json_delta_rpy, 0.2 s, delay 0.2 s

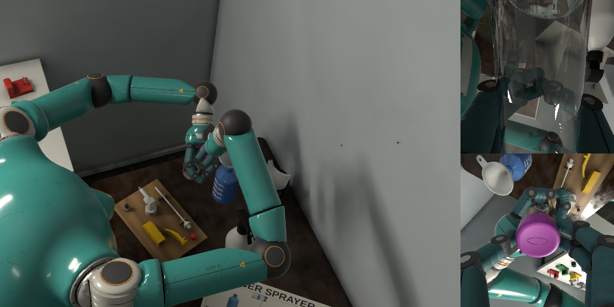R 473 -16 1047, 7 36 -93, -95 -27 -18, 41, tips 0 -29 145, 12 29 146, -12 28 146. L 447 -19 936, -51 -66 -54, 84 -53 -14, 0, tips 0 4 141, 12 0 143, -12 1 143. Base. Camera -138 -643 2300, 42 39 -82, 78 -62 11

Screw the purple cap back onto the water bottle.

{"right": {"position": {"x": -1.5, "y": 0.2, "z": -0.5}, "grip": 0.21}}
